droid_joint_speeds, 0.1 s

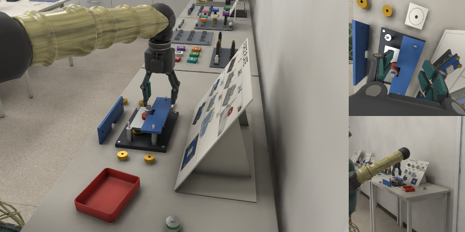R joints 114 13 72 82 115 82 -15, 786 114 923, 0 0 -100, 98 -18 0, 72. Torso joints 464. Base. Camera 823 -769 1358, 1 87 -50, 100 0 1

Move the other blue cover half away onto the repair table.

[-0.06, 0.00, -0.04, 0.02, -0.05, -0.07, 0.01, 0.36, 0.000, 0.000, 0.000, 0.00]
